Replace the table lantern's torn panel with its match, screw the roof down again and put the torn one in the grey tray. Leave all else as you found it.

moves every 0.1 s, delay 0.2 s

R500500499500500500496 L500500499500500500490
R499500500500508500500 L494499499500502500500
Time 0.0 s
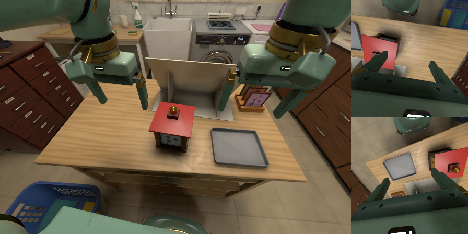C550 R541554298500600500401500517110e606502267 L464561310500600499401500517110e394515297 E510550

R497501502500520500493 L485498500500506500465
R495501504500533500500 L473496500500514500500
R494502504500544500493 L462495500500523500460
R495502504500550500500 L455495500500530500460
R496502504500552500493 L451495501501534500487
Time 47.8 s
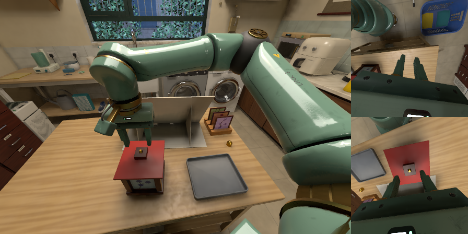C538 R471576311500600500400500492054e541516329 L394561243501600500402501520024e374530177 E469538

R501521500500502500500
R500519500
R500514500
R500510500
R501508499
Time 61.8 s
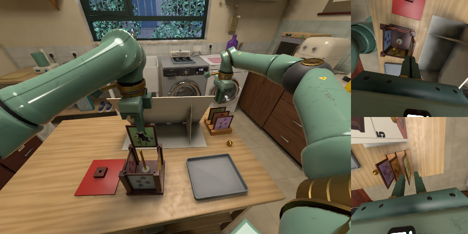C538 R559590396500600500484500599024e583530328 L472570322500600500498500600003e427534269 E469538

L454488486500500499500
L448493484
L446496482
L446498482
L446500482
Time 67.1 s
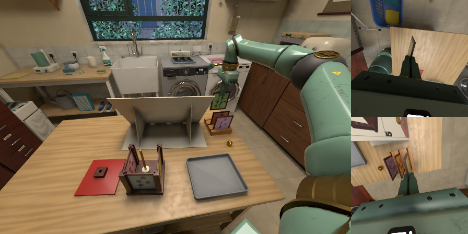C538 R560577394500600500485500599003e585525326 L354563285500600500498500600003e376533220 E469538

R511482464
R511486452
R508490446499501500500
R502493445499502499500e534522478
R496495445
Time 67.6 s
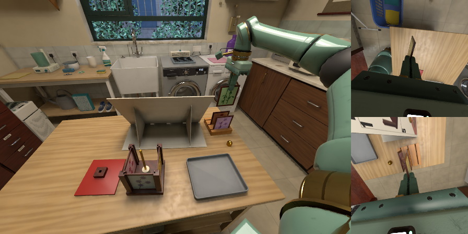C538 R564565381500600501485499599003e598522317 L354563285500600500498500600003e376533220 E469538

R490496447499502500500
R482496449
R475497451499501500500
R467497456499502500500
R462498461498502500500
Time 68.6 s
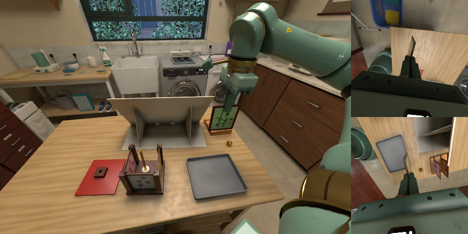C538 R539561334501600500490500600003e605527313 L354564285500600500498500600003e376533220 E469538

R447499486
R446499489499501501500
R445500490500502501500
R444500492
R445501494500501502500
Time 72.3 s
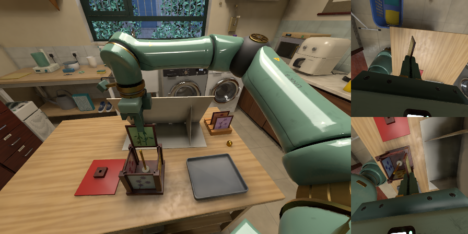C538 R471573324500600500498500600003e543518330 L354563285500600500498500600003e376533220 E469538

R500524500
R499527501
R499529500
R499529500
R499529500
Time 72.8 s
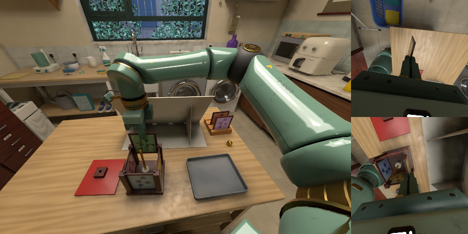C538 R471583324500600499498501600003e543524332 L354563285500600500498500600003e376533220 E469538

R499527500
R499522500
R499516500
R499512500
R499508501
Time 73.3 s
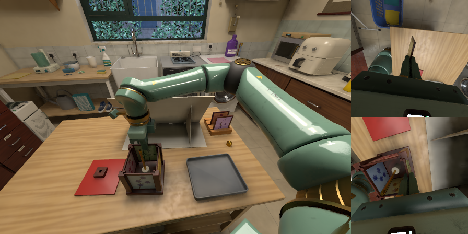C538 R471597324500600500497500600003e542532334 L354563285500600500498500600003e376533220 E469538

R499504501
hold
hold
R500500500500500500500
hold
hold
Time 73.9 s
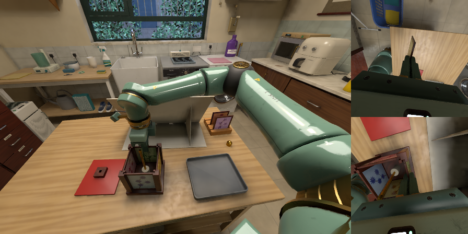C538 R471599324499600500497500600003e542534334 L354563285500600500498500600003e376533220 E469538

hold
R500500500500500500500
hold
hold
hold
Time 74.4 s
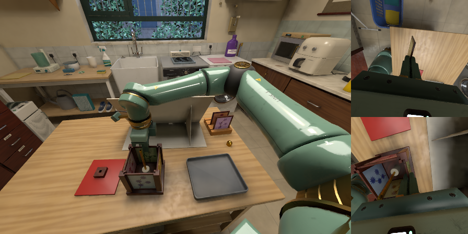C538 R471599324499600499497500600003e543534334 L354563285500600500498500600003e376533220 E469538

R500499500500500500523
hold
hold
hold
hold
R500500499
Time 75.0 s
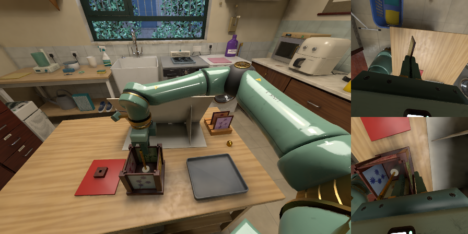C538 R471599324499600499497501600026e543534334 L354563285500600500498500600003e376533220 E469538

hold
hold
R501498500
R500490500500501499500
R499480500
R498469499501500499500
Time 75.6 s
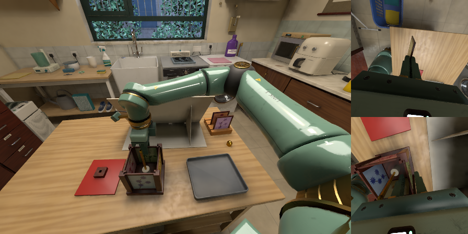C538 R471599324499600499497501600026e543533334 L354563285500600500498500600003e376533220 E469538

R500460499
R501458499500500500500
R500462499500500500505
R494470498
R485479495500500500504
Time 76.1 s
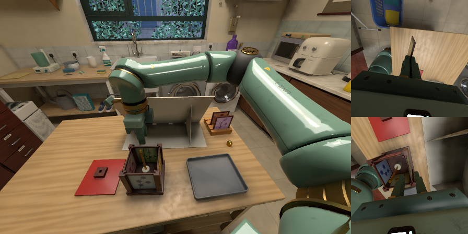C538 R471583324500600500498500600026e543524332 L354563285500600500498500600003e376533220 E469538

R472494492
R462508490500500500508
R456519488
R454524488500500500508
R455529488
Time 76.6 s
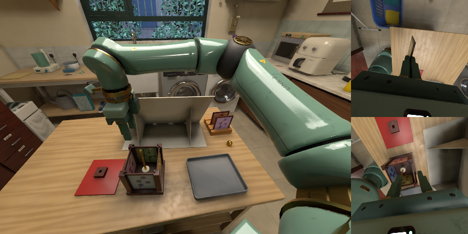C538 R460576321500600500498500600042e532520329 L354563285500600500498500600003e376533220 E469538

R457531488500499501504
R459533489
R463533490
R469533492
R476531494
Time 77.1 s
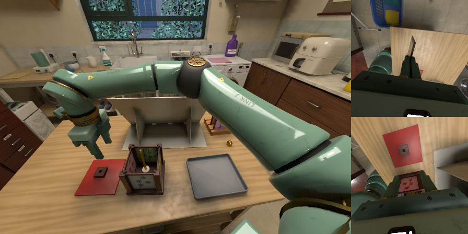C538 R437590315501600499497501600054e509530320 L354563285500600500498500600003e376533220 E469538

R485528496
R493525498
R498519499
R499512500
R500505500
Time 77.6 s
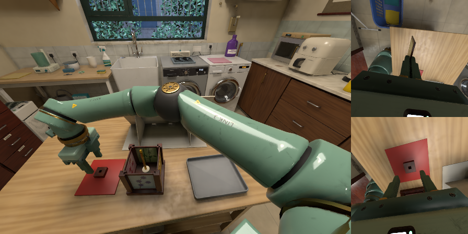C538 R426606312500600500497500600054e498540313 L354563285500600500498500600003e376533220 E469538

hold
hold
R500509500
R499519501
R499524500
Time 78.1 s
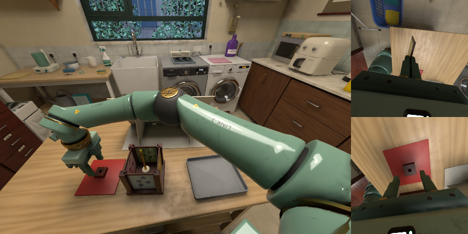C538 R426609312500600500497500600054e497542312 L354563285500600500498500600003e376533220 E469538

R500522500
R500517500
R500511500
hold
hold
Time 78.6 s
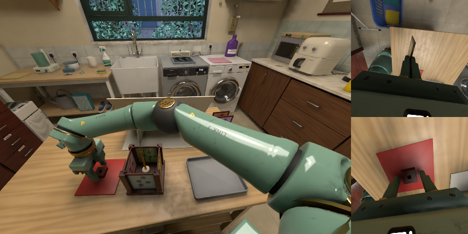C538 R425620313500600500497500600054e496549311 L354563285500600500498500600003e376533220 E469538

hold
R501500500500501500460
R501500500500501500460
R501500499500500500460
R500499500500500500490
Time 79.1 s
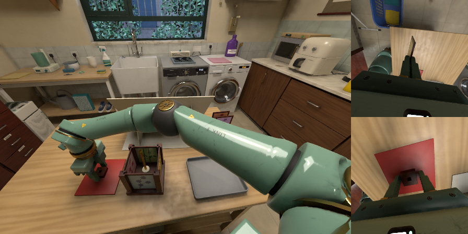C538 R425621313500600500497500600037e496550311 L354563285500600500498500600003e376533220 E469538

R500499500500500500490
R500499499500500500490
R501499499
hold
hold
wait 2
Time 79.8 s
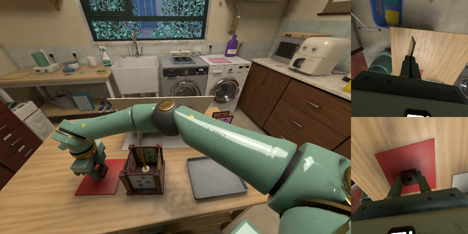C538 R425621313500600500497500600038e496550311 L354563285500600500498500600003e376533220 E469538

R500488499
R501476499
R502461500
R504451500
R506445499
R510444498
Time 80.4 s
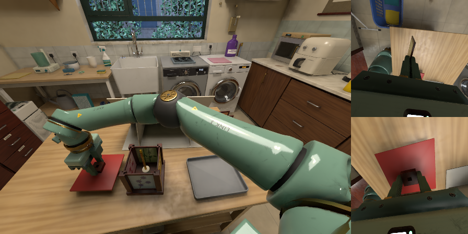C538 R426610313500600500497500600038e497544312 L354563285500600500498500600003e376533220 E469538

R515445498
R521447499e520470510
R528451498
R535456498
R541462498
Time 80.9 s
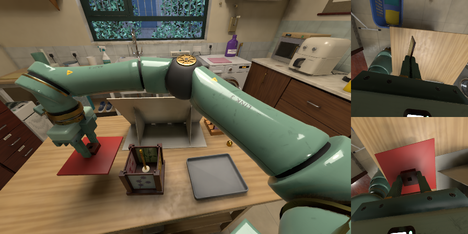C538 R435579312499600500498500600038e508523318 L355563285500600500498500600003e376533220 E469538

R547469497
R551478498500500499500
R552487498
R548497498
R541506498
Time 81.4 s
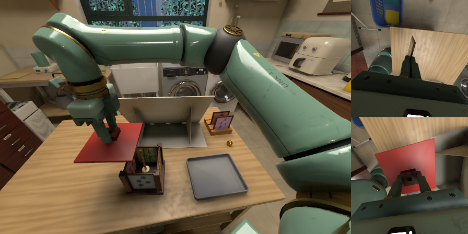C538 R456565311499600500498500600038e525514324 L354563285500600500498500600003e376533220 E469538

R528514498
R515519499
R506517499
R502512499
hold
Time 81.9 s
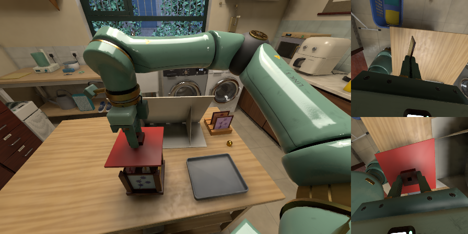C538 R471571310500600500498500600038e541517330 L354563285500600500498500600003e376533220 E469538

R501501500
hold
hold
hold
R500501499
R500504499
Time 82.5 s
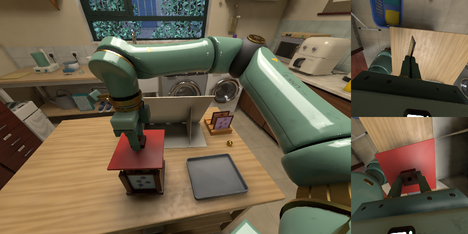C538 R471574311500600500498500600038e541519330 L354563285500600500498500600003e376533220 E469538

R500505499
R500505499
R500505499
R500505499
R500504500
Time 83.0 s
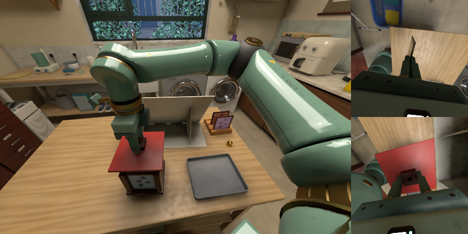C538 R471576310500600499498501600038e541520331 L354563285500600500498500600003e376533220 E469538

R500504500
R501504499
hold
hold
hold
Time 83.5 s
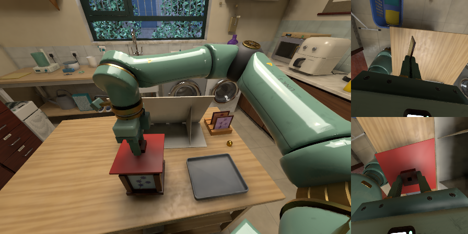C538 R471579310500600500498500600038e541522331 L354563285500600500498500600003e376533220 E469538

hold
R500506499
R500513499
R501516500
R501514500
R501511499
R500508499
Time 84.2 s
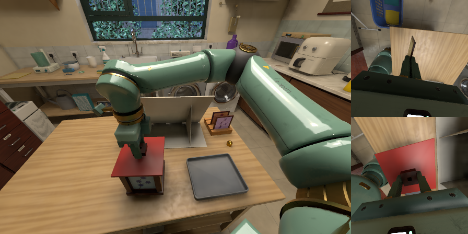C538 R471584310500600500498500600038e540525332 L354563285500600500498500600003e376533220 E469538

R500506499
R500504499
R501502499
hold
hold
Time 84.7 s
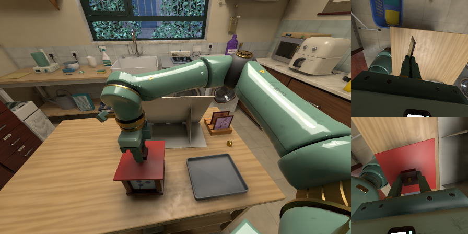C538 R471588310500600499498501600038e540527332 L354563285500600500498500600003e376533220 E469538

R500499499
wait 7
R500499499500500500516
hold
hold
hold
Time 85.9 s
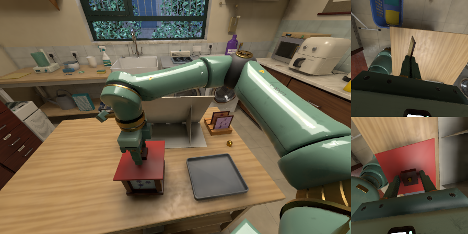C538 R471588310500600499498501600054e540527332 L354563285500600500498500600003e376533220 E469538

R501500500
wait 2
R500498500
R501490500
R502482499
R504477498
R509477498
R524484499501498500500
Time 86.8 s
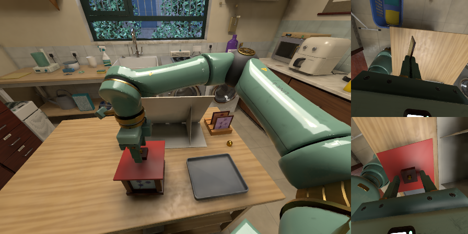C538 R471584310500600500498500600054e541525332 L354563285500600500498500600003e376533220 E469538

R539491500501497500503
R550499502500497500500
R554504504499496500497
R555508507500495499500
R554510509500495499497
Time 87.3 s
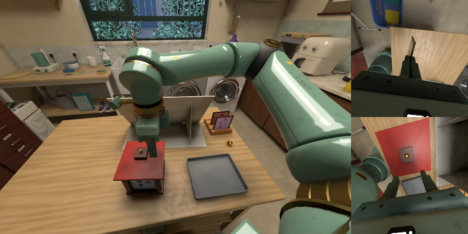C538 R486577310499600500494500600057e555521332 L354563285500600500498500600003e376533220 E469538

R553512512500495499500
R552512514500495499500
R551513516500494499500
R550515519500494499497
R549516521500494500507
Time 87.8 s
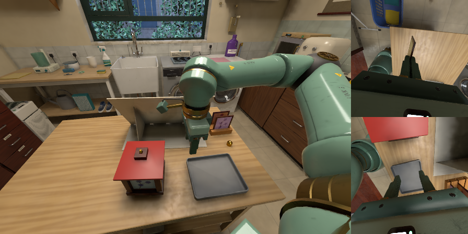C538 R514583316499600500485500599049e586528326 L354563285500600500498500600003e376533220 E469538

R548516523500494500500
R547516525500494499500
R545517527500495499500
R543519529501495499500
R542520531501495499503
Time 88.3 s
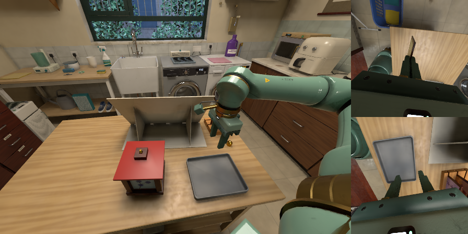C538 R542592329499600499473500596046e613541307 L354563285500600500498500600003e376533220 E469538

R539521532501495499500
R536521532501496499495
R531522529501497499500
R525522525500498500500
R517521518500498500500
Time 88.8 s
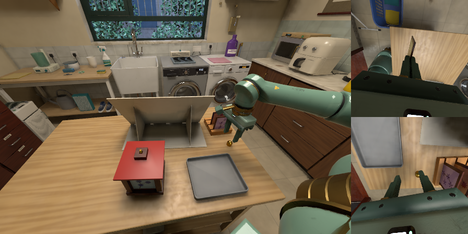C538 R560601343499600499466500594044e618545299 L354563285500600500498500600003e376533220 E469538

R509520511
R504517505501499499500
R502512502
hold
hold
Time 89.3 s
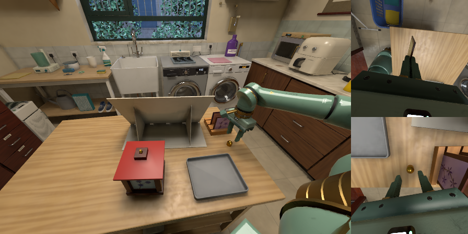C538 R568612351500600499463501593044e618545300 L354563285500600500498500600003e376533220 E469538

hold
R499509500
R498518500
R499523500
R499521500
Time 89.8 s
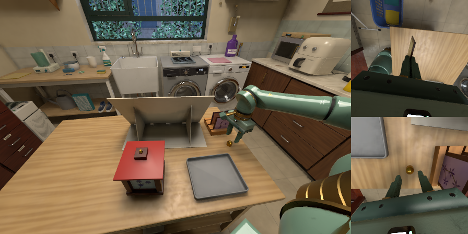C538 R568616352500600500463500593044e617545301 L354563285500600500498500600003e376533220 E469538

R500516500
R500510500
R500505499
hold
hold
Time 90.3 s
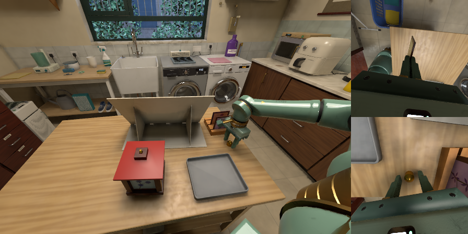C538 R568625352500600499463501593044e616545303 L354563285500600500498500600003e376533220 E469538

R501499500500500500460
R501500500500500500460
R500500500500500500460
R500500500500500500490
R500500499500500500490
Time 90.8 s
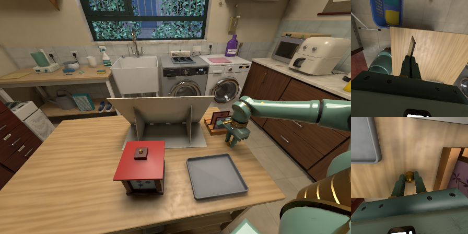C538 R568625352500600499463501593025e616545303 L354563285500600500498500600003e376533220 E469538

R500500499500500500490
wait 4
R500490499
R499479498500498500500
R493468491501493500500
R486463481500488500500
R478463474500484500500
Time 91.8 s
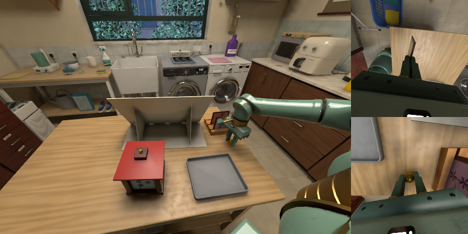C538 R567619351500600500461500592024e617545301 L354563285500600500498500600003e376533220 E469538

R472467471500481500500
R468470470499478500500
R465472470499475500500
R463474471499474500500
R461475472500473500500
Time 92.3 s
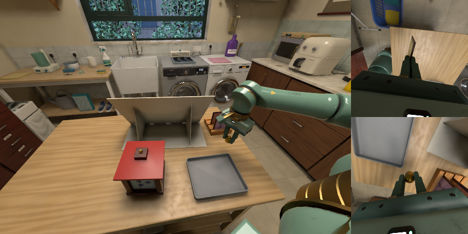C538 R555603339500600500436500577024e617544301 L354563285500600500498500600003e376533220 E469538

R460476473500472500500
R458477474500471500500e469482531
R457479476499470500500e464478531
R455479478499470500500
R454480480499470500500
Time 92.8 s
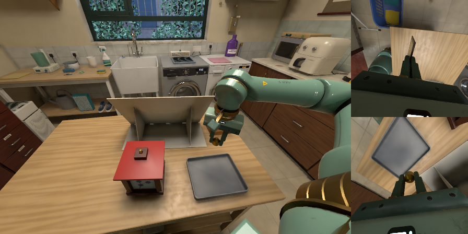C538 R535590325500600500407500537024e606538314 L354563285500600500498500600003e376533220 E469538

R453480482500471500500
R452481484500471501500
R450482485499472501500
R450483487499474501500
R449484489500475501500
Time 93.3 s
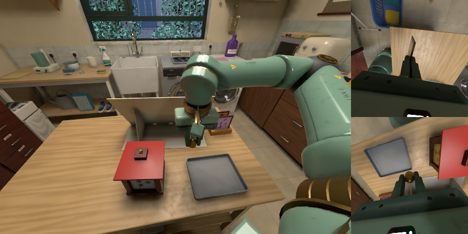C538 R510580315501600500401501485024e581527328 L354563285500600500498500600003e376533220 E469538

R450487492500478501500
R451490494500481501500
R456494497500484501500
R462498499500487501500
R473505500500491501500
